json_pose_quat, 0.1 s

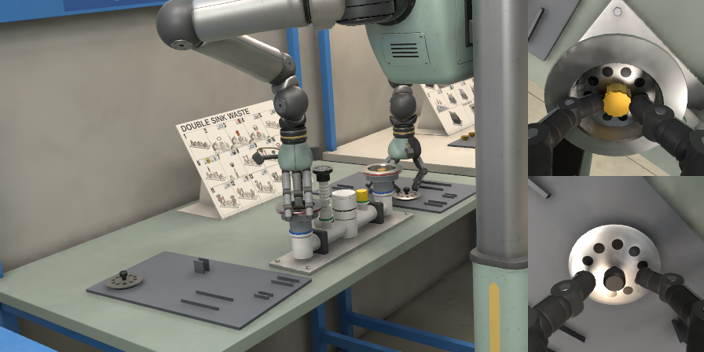R 374 -385 42, 0 0 -100, 70 71 0, 32, tips 0 -26 145, 23 102 129, 0 24 147, -23 103 129. L 336 142 145, 0 0 -100, 62 -78 0, 18, tips 0 20 144, 23 -87 141, 0 -17 146, -23 -86 140. Base. Camera -706 1397 641, 65 -72 -25, -75 -65 -9
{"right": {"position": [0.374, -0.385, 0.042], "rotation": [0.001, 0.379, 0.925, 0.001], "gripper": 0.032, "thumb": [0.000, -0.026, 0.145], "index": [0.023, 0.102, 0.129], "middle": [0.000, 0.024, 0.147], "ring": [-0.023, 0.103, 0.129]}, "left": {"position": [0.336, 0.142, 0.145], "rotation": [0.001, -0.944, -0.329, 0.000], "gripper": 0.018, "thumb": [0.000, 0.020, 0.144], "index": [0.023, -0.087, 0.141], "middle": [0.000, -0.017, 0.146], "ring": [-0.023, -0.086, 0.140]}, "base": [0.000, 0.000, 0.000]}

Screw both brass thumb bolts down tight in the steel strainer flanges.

{"right": {"position": [0.374, -0.386, 0.042], "middle": [0.000, 0.024, 0.146], "ring": [-0.023, 0.102, 0.129]}, "left": {"position": [0.336, 0.141, 0.143], "rotation": [0.001, -0.991, -0.136, -0.001], "gripper": 0.004, "thumb": [0.000, 0.005, 0.138], "index": [0.023, -0.082, 0.144], "middle": [0.000, 0.007, 0.135], "ring": [-0.023, -0.081, 0.143]}}
